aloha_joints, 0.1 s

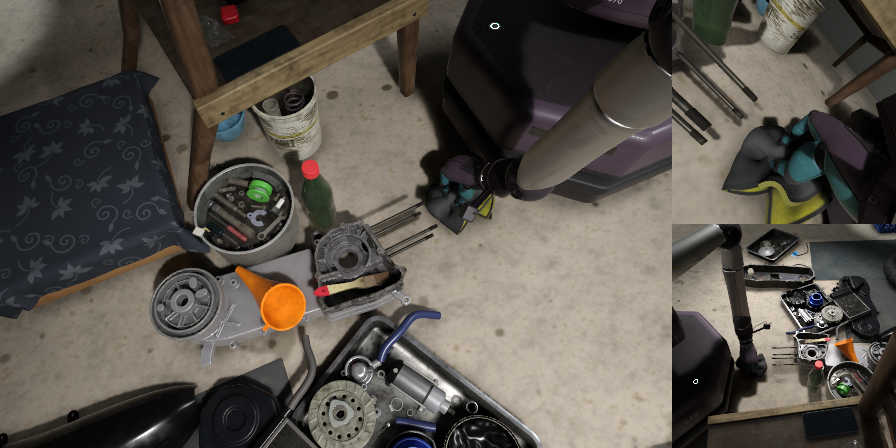R joints -1 85 -9 102 117 -27 1, 316 -160 28, -4 -1 -100, -48 -88 3, 14, tips 17 27 125, 22 56 127, 6 56 128, -12 56 120, -28 49 109. Torso joints 131. Camera 800 -152 840, -37 -24 -90, -39 92 -9
[-0.009, 1.488, -0.157, 1.778, 2.046, -0.479, 0.011, 0.14, 0.017, 0.027, 0.125, 0.022, 0.056, 0.127, 0.006, 0.056, 0.128, -0.012, 0.056, 0.120, -0.028, 0.049, 0.109, 0.131]

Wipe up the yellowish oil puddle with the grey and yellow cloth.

[-0.005, 1.526, -0.247, 1.819, 1.971, -0.371, 0.076, 0.00, 0.020, 0.070, 0.107, 0.019, 0.030, 0.115, 0.005, 0.040, 0.120, -0.012, 0.056, 0.120, -0.027, 0.050, 0.109, 0.130]
